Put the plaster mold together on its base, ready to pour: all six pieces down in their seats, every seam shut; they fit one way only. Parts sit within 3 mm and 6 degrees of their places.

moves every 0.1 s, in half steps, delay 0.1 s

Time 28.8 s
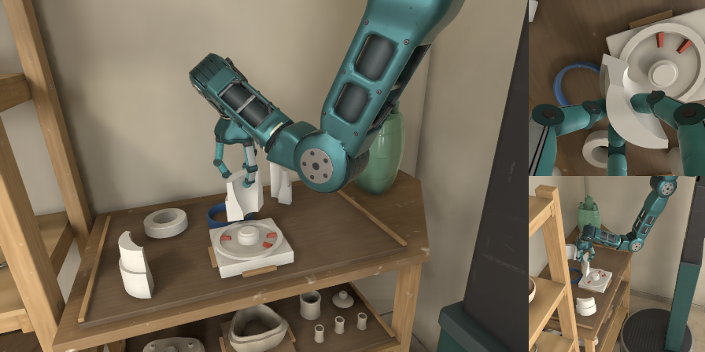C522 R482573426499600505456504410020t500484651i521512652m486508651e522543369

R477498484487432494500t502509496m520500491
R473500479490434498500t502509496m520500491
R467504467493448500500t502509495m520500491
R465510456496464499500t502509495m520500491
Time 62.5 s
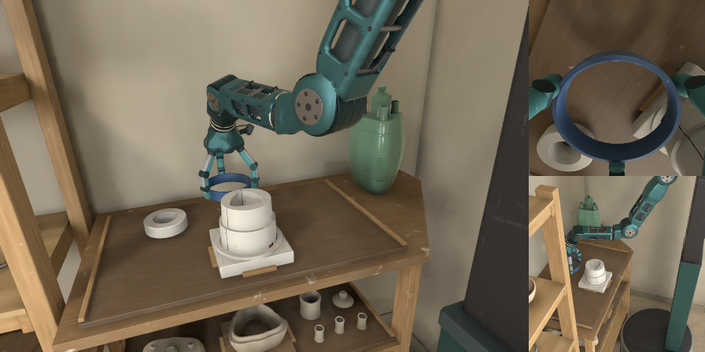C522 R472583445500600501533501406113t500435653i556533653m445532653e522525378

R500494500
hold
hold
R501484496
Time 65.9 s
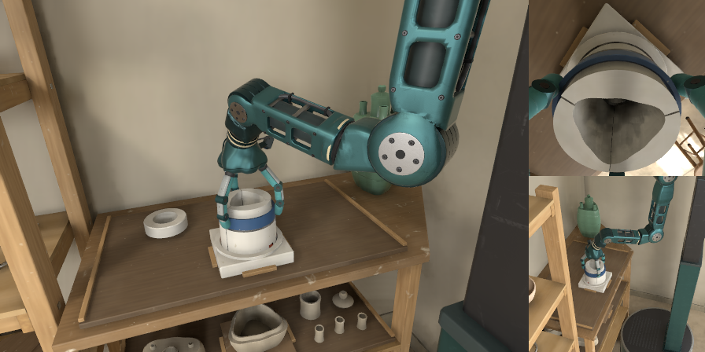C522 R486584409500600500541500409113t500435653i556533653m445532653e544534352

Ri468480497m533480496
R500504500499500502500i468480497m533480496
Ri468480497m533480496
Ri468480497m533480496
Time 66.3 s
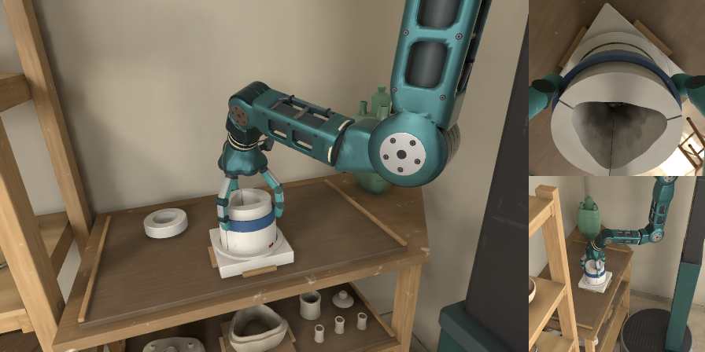C522 R486585409499600501541501409113t500435653i556533653m445532653e544534352

Rt500519500i476484499m525485498
Rt500506501i492495501m509495501
Rt500499500i501500500m499500500
Rt500499500m499501500
Rt500499500i501501500m499501500
R500504500t500498500i501501500m498501500
Rt500494500i504503500m496502500
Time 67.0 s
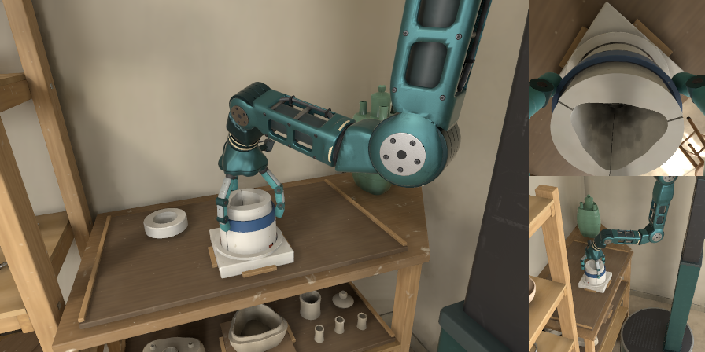C522 R486585409499600500541501409118t500432653i559534653m443533653e544534352

Ri505503500m495503500
Rt500497500
Rt500500499i501501499
R500496500i499500499m499500499
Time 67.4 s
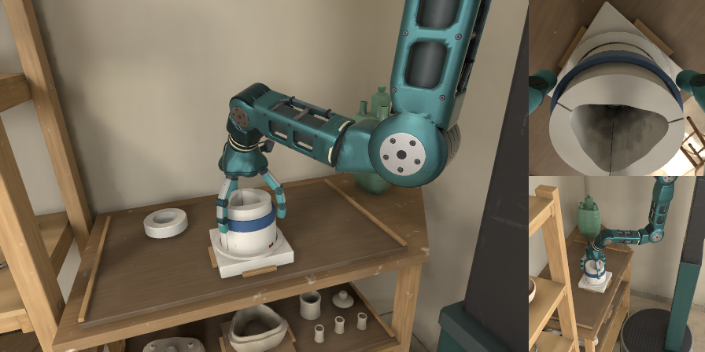C522 R486585409499600500541501409127t500427653i563536653m439535653e544534352

R500474500
R496450502
R482422509500498500500
R461410517501496498500
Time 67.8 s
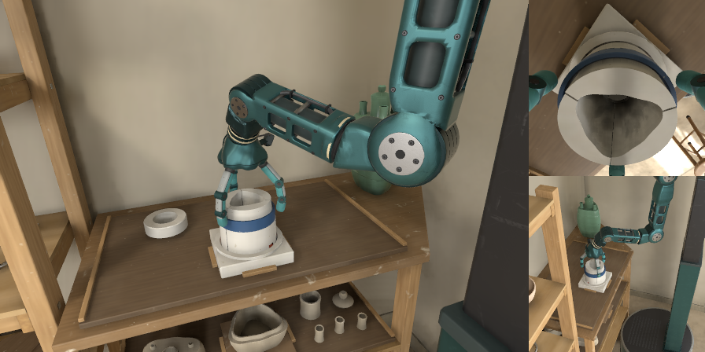C522 R485580409499600500541501409127t500428652i562536652m438536652e544534352

R428422533501490498500
R402450549498482499500
R387478558498478499500
R381496559500476500500t500499500i501501500m499501500
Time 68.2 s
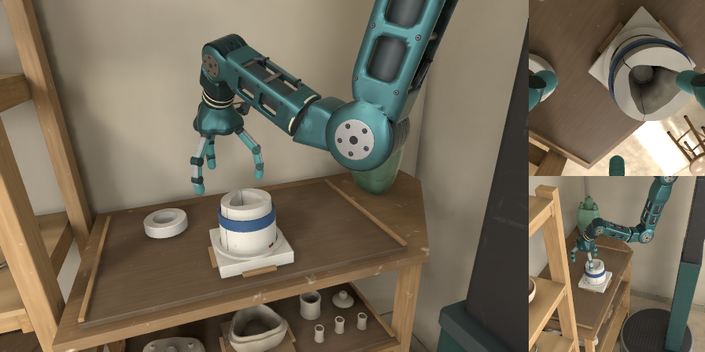C522 R472565416499600500548501412127t500428652i562536652m438536652e529531363

R385508556500476500500
R392514554502478501500
R401516551502482501500
R412514546500486503500
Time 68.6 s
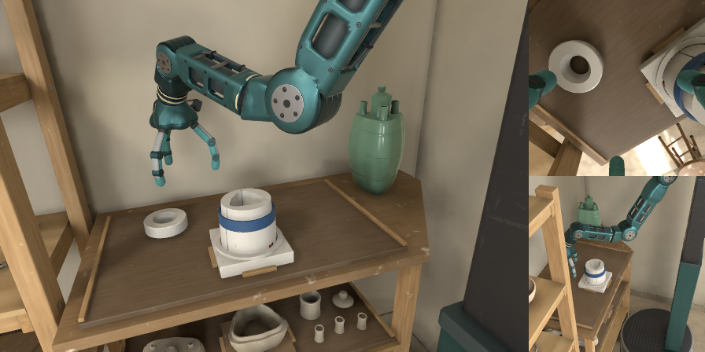C522 R447565428501600500562499422129t500427652i563536652m437537652e510520376

R437512534500490503500
R462508520
R483506507
hold
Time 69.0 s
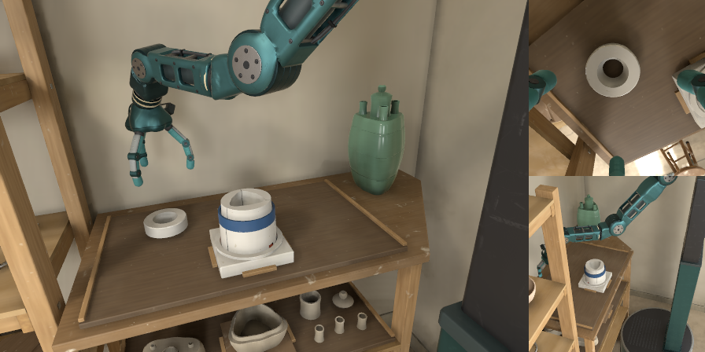C522 R433568435501600499568499427129t500427652i563537652m437537652e499509384

hold
hold
hold
R500510500e501510498
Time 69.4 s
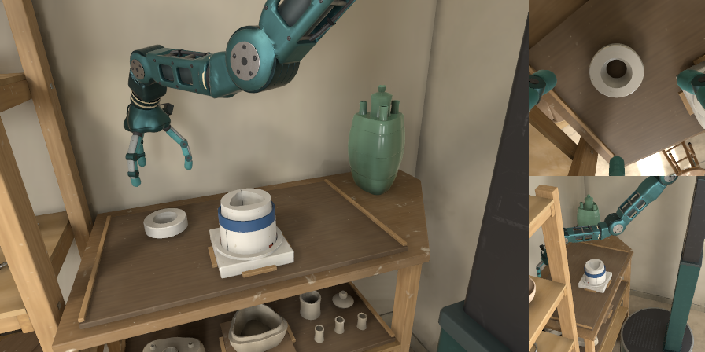C522 R433568435500600500568500427129t500427652i563537652m437537652e498508384

R500524500e501526498
R500540500e500540500
R500550500e500546500
R500556500e500546500
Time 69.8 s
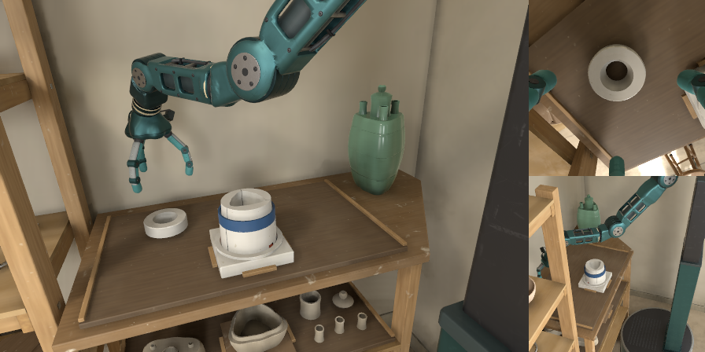C522 R432573435500600500568500427129t500427652i563537652m437537652e498513384

R500552500e500544500
R500544500e500544500
R500542500e500544500
R500540500e501544498
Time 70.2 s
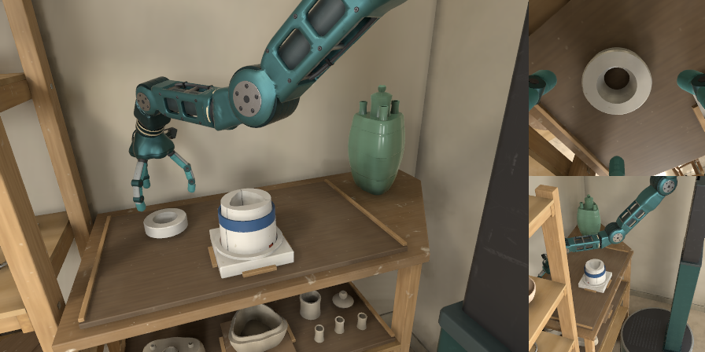C522 R432584435500600500568500427129t500427652i563537652m437537652e498522384

R500530500e501544498
R500516500e501530498
hold
hold
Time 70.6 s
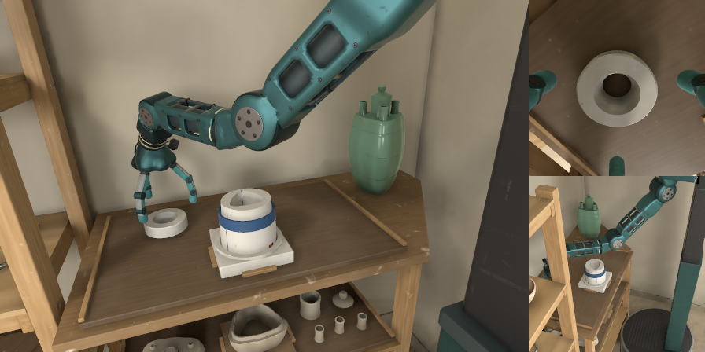C522 R432590435500600500568500427129t500427652i563537652m437537652e498531384

R502510501
R503522502
R502534504
R500542503t500503500i497498500m503498500
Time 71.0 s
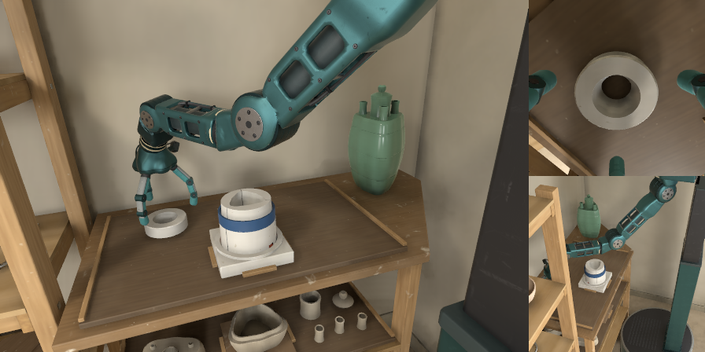C522 R433593435500600500568500427129t500427652i563537652m437537652e498531384

R500540500t500505501i495497501m505497501
R500532500t500511501i486492502m514492502
R500524500t500503500i497498500m503498500
R503518500i498499499m503499499
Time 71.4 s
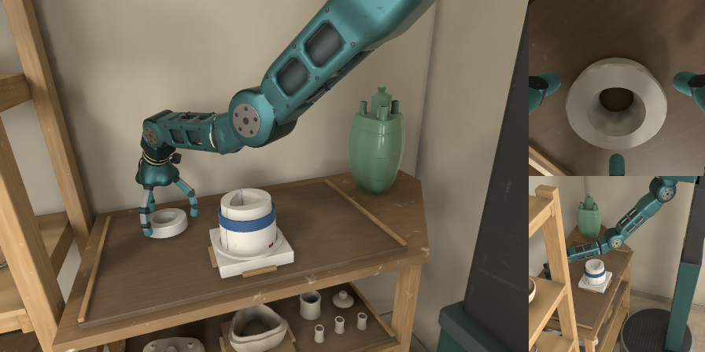C522 R433600436500600500568500427118t500432653i558533653m442534653e497529385

R502510501t500499500i499499499m501499499
R500504500t500502500
Rt500504500i496498500m504498500
Rt500506500i496498500m504498500
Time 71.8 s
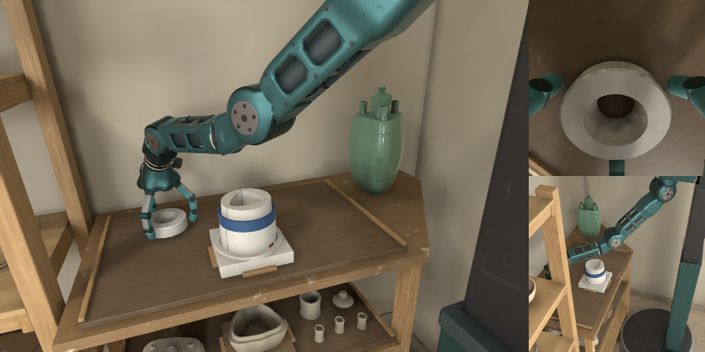C522 R433603436500600500568500427110t500434653i554531653m446531653e497529385

Ri496498500m504498500
Rt500504500i496498500m504498500
Rt500503500i496498500m504498500
Rt500503500i496498500m501500500
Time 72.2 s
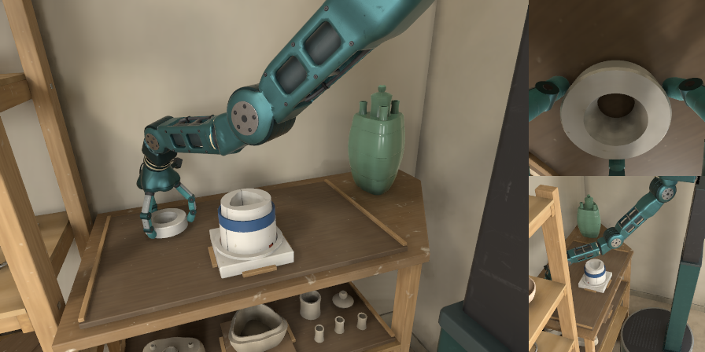C522 R433603435500600500568500427100t500440653i550529653m450529653e497529385

Rt500503500i500500499
Rt500501500i497498500m503498500
Rt500511500i484491499m517490499
Rt500521498i472484495m529483495
R500498500t500526496i466481492m534480492
R500494500t500526496
R500480500
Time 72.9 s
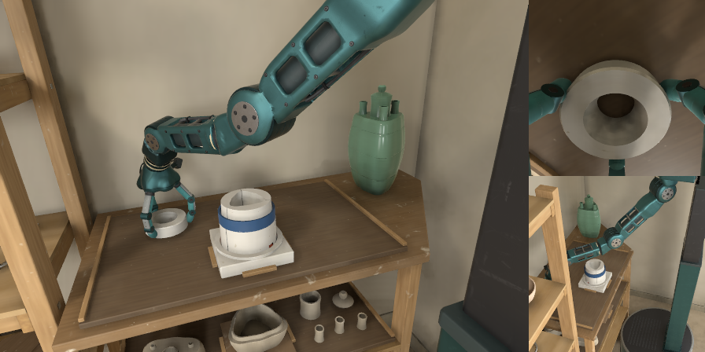C522 R433603435500600500568500427094t500443653i547527652m452528653e497529385

R503466500500502500500
R509450494497502500500
R516436487490502500500
R525426478473502503500
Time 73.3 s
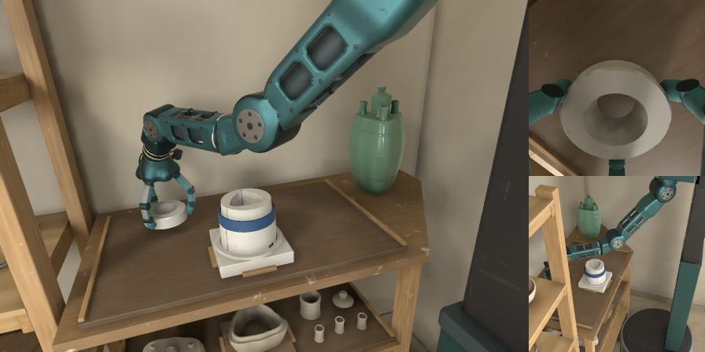C522 R434595435500600499567499426094t500444653i547527652m452528653e499531384

R533426474456504504500
R538428470446506504500
R542430468444506503500
R545434463447506502500
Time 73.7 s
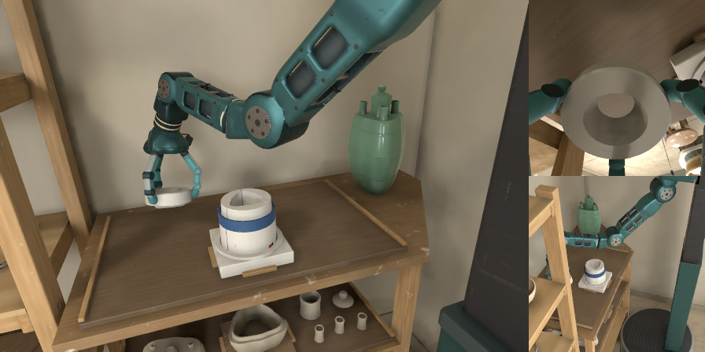C522 R441580428496595468565478427094t500444653i547527652m452528653e502531388

R543440462454504502500
R533454467470502501500
R523472477484500499500
R511486488
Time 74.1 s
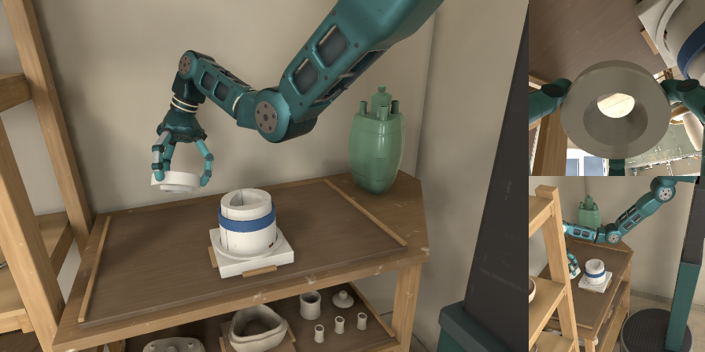C522 R449569420494583445564461434094t500444653i547527652m452528653e506531393

R502494497497500500500
hold
R502500501
hold
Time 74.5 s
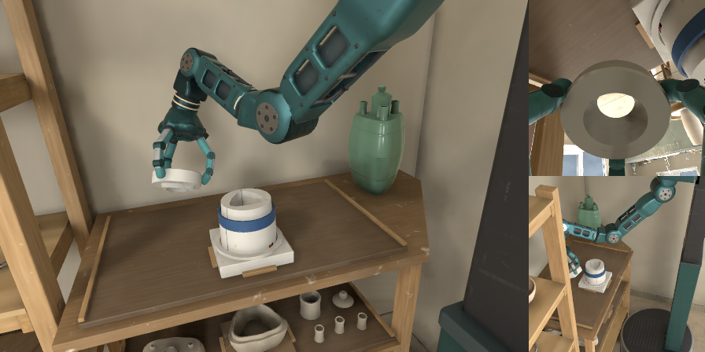C522 R449568419494582443564459435094t500444653i547527652m452528653e507531393

hold
R513496495501502498500
R528494491507504497500
R546490486521506495500
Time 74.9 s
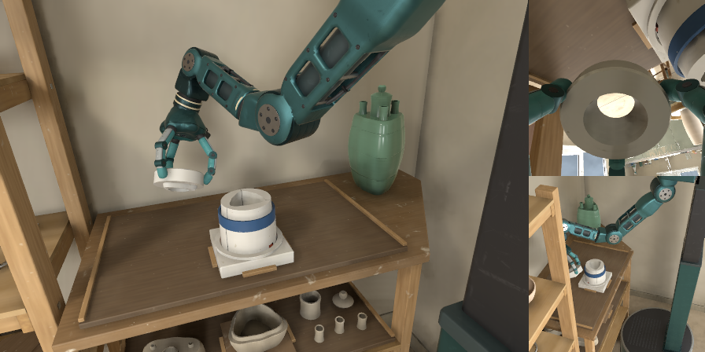C522 R451568419494583444563459434094t500444653i547527652m452528653e508532393

R559484482535506492500
R568482476544510489500
R572484474550512488500
R575486469551514489500
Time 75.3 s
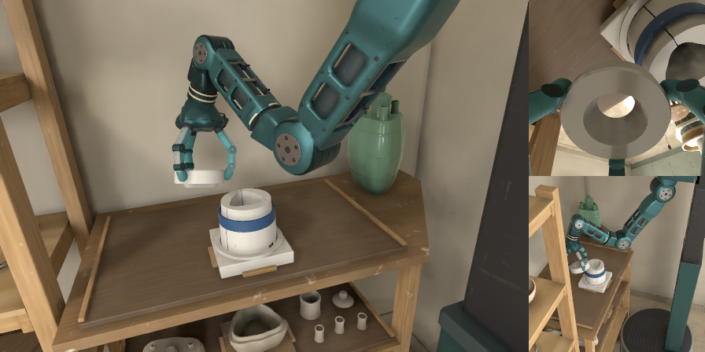C522 R464565416496595468556476421094t500443653i547527652m452528653e514542383

R579488467548514490500
R577494473535510492500
R571502481518504495500
R551514489507500497500
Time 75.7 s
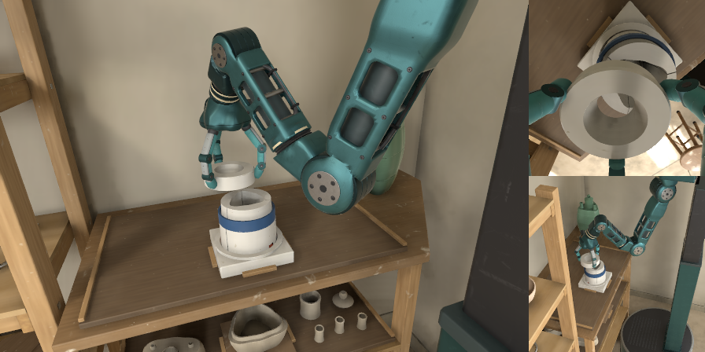C522 R480563410499600498548499412094t500443653i547527652m452528653e525551368

R532522493501500498500
R515516496
R504506498
hold
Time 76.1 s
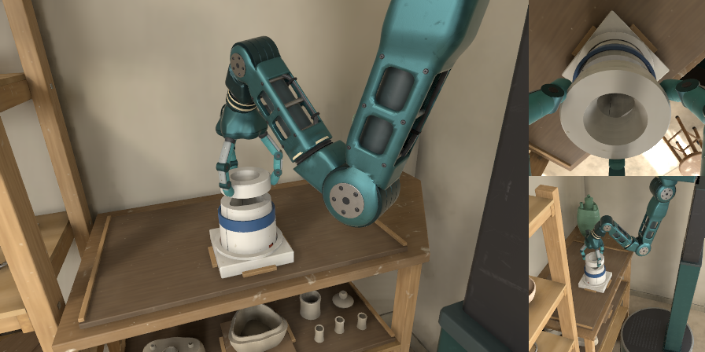C522 R487567409500600500548500412094t500443653i547527652m452528653e532554362

hold
R499504502
R499510502
R499514502
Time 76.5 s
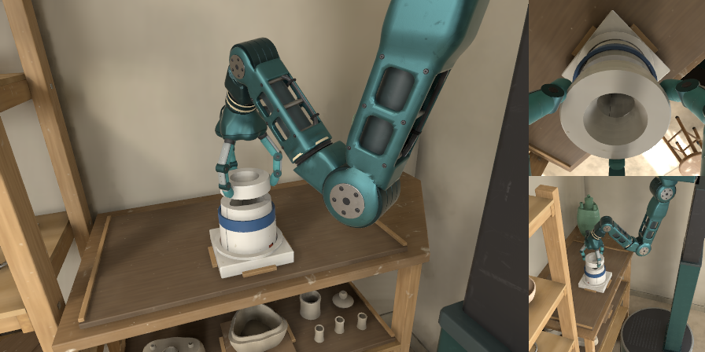C522 R486568409500600500548500412094t500443653i547527652m452528653e532554362

R499516502
R500516500
R500514500
R500514500
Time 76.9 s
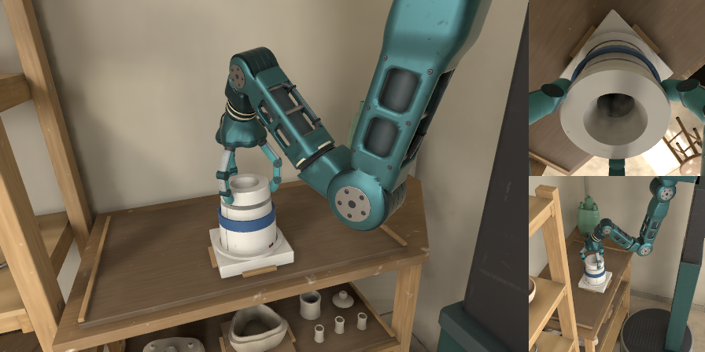C522 R486571410500600500548500412094t500443653i547527652m452528653e534555361

R500512500
hold
hold
R500502500t500519498i475486495m526486495
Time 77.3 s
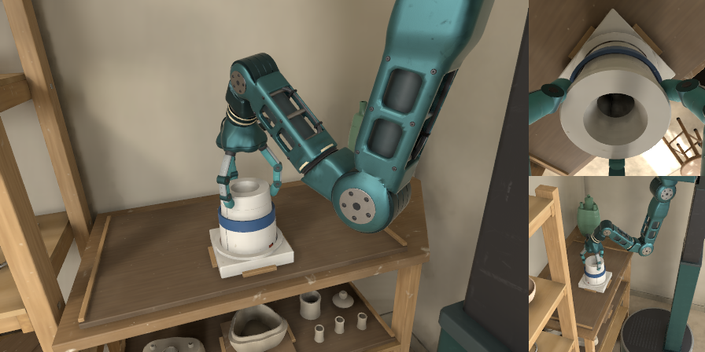C522 R486573410500600500548500412094t500443653i547527652m452528653e535555360

Rt500506500i491495500m509495500
Rt500499500i501500500m499500500
Rt500499500m499501500
Rt500499500i501501500m499501500
Rt500498500i502501500m498501500
Rt500495500i506503500m495503500
Rt500494500i506504500m494503500
Rt500497500m496502500
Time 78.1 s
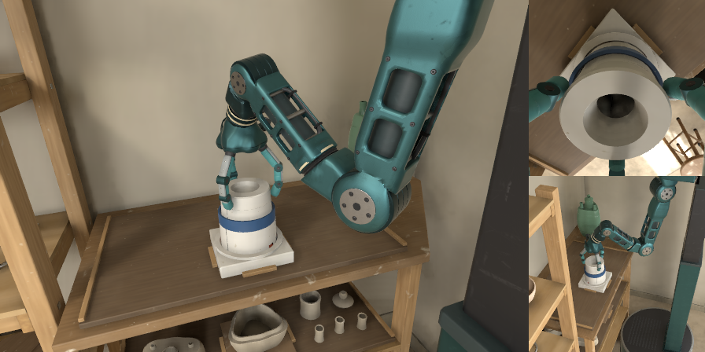C522 R486574410500600500548500412105t500438653i552530653m447530653e535555360

Ri502501500
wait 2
R499496502t500498500i502501500m498501500
R499480502t500497500i503501500m497502500
R500460500t500498500i502501500m498501500
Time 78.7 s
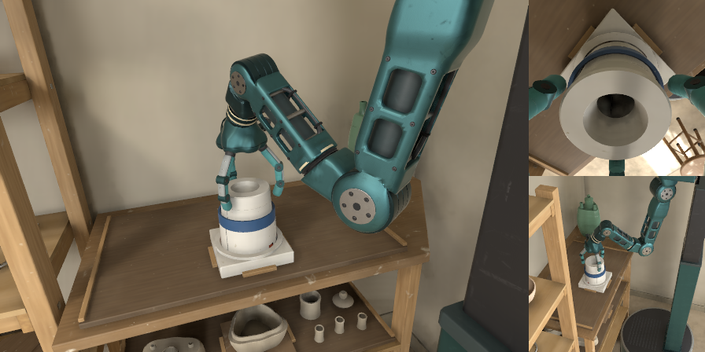C522 R486573410500600500548500412111t500436653i556532653m445532653e535555360

R500446500503500502500t500493500i506503500m494503500
R497440500507498505500t500498500i502501500m498501500
R500438497510498507500t500493500i506503500m494503500
R502440497511498508500t500499500i501501500m499501500
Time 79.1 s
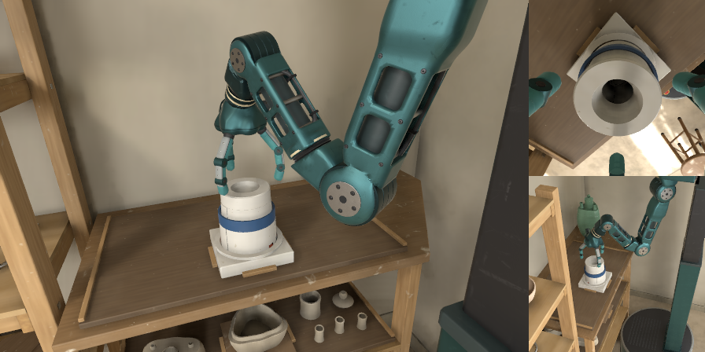C522 R486563410498600502549503413122t500430653i560535653m440535653e530554364

R502454497t500494500i506503500m494503500
R500470500t500493500i509505499m491505499
R499486502t500492501i511506500m489506500
hold
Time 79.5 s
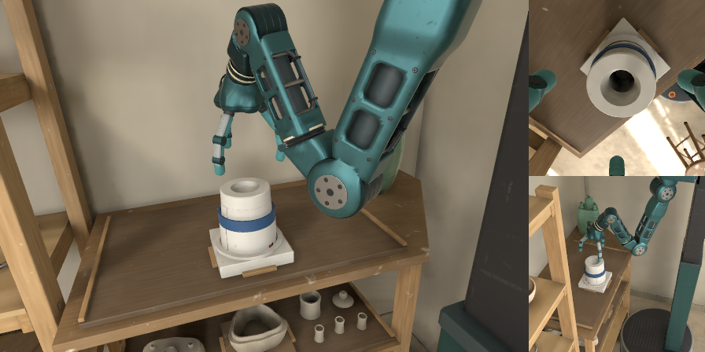C522 R486553409494600507549509413134t500425653i566538653m435538653e526552366

Rt500494499i503502500m497502500
Rt500496499
hold
hold
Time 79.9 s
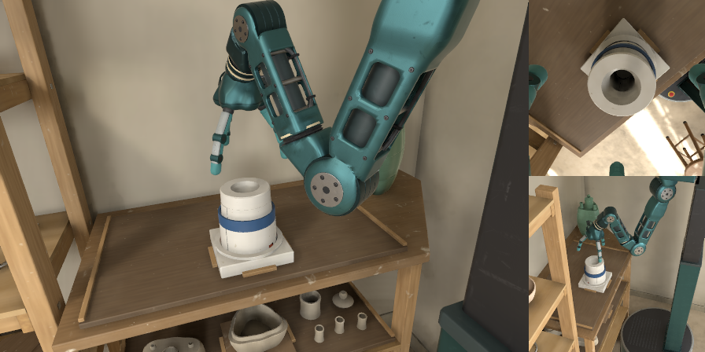C522 R486552410495600507549509413148t500417653i573542653m427542653e526552367

R500500500
hold
hold
hold
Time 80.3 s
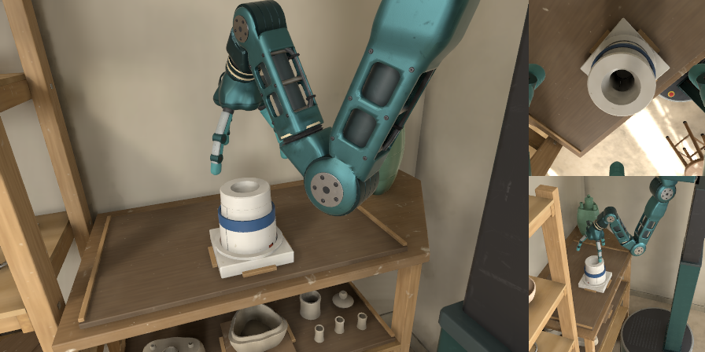C522 R486552410495600507549509413148t500416652i573542652m427542653e526552367

hold
hold
hold
hold
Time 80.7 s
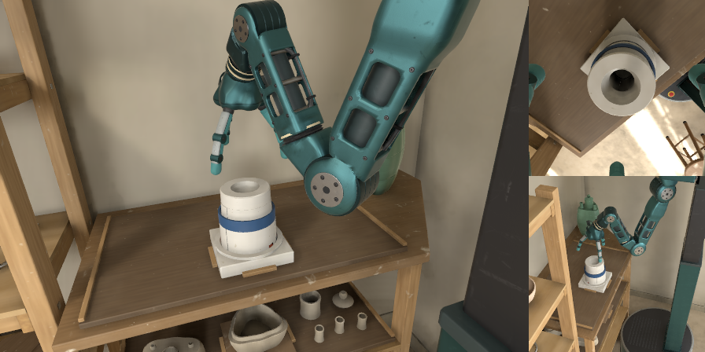C522 R486552409495600507549509413148t500416652i573542652m427542653e526552367

done
